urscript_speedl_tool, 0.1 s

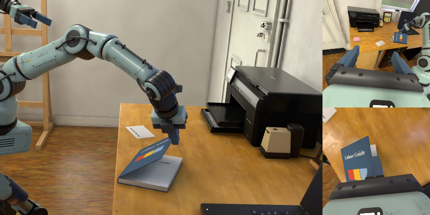R 74 455 1138, 26 86 45, 95 -16 -26, 0. L -485 199 1689, 89 35 -28, -30 1 -95, 94. Camera 564, 2 30 95, 100 -7 0

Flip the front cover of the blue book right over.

speedl(in_tool([0.083, -0.169, -0.138, 0.00, 0.00, 0.00]), a=5) # right
rq_move(255) # right
speedl(in_tool([0.000, 0.000, 0.000, 0.00, 0.00, 0.00]), a=5) # left
rq_move(0) # left
